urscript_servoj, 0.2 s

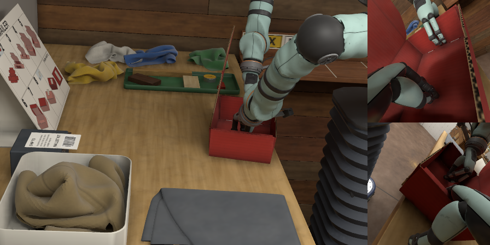R joints 103 52 -136 112 13 2 66, 389 -142 25, -1 -6 -100, 15 99 -6, 56, tips 13 4 104, 18 73 105, 4 72 105. L joints 90 43 -118 102 9 -7 91, 425 35 13, -7 -15 -99, -44 89 -10, 0, tips 11 -42 102, 17 -38 104, 3 -39 102. Torso joints 259. Base. Camera 615 1386 645, -2 -92 -40, -100 -1 7
servoj([1.7925, 0.9052, -2.3663, 1.9538, 0.2251, 0.0422, 1.1467]) # right
rq_move(78) # right
set_thumb([0.013, 0.004, 0.104]) # right
set_index([0.018, 0.073, 0.105]) # right
set_middle([0.004, 0.072, 0.105]) # right
servoj([1.5709, 0.7553, -2.0564, 1.7823, 0.1611, -0.1167, 1.5951]) # left
rq_move(255) # left
set_thumb([0.011, -0.042, 0.102]) # left
set_index([0.017, -0.038, 0.104]) # left
set_middle([0.003, -0.039, 0.102]) # left
set_torso([0.259])
set_base([0.000, 0.000, 0.0000])

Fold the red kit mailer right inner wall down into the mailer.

servoj([1.7717, 0.9084, -2.3601, 1.9367, 0.2167, 0.0511, 1.1372]) # right
rq_move(83) # right
set_index([0.018, 0.071, 0.105]) # right
set_middle([0.003, 0.071, 0.105]) # right
servoj([1.5432, 0.7433, -2.0560, 1.7523, 0.1523, -0.1060, 1.5881]) # left
set_thumb([0.017, -0.063, 0.089]) # left
set_index([0.016, -0.022, 0.095]) # left
set_middle([0.004, -0.032, 0.100]) # left
set_torso([0.258])
